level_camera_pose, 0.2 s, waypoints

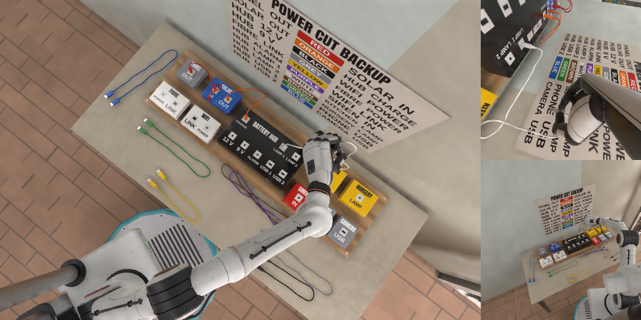R 313 1052 212, 75 44 49, -52 -5 85, 0, tips 26 53 155, 27 78 157, 10 64 89, -14 61 79, -31 60 72. Base. Camera 1277, 0 99 15, 100 0 0
R578763303575544549448495585000t500500500i500500500m500500500r500500500l500500500 B500500500

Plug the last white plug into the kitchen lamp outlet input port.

R581770298576543550447494585000t501508497i501492496l501500500
